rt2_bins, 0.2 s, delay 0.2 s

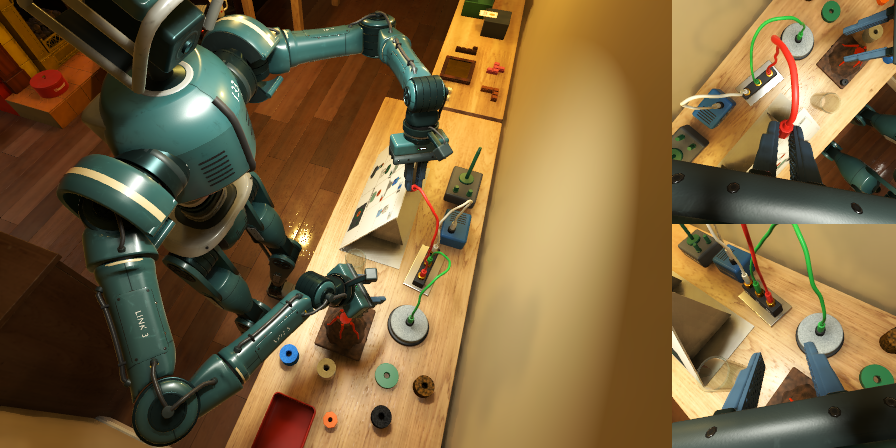R 466 -77 191, 47 49 -73, 72 -69 0, 45. L 482 129 354, 12 -21 -97, -88 -48 0, 13. Base. Camera 505 -407 996, -20 50 -85, 94 35 -1

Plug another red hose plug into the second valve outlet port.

0 122 109 128 128 128 134 139 128 128 128 128 128 128 255 128 128 128
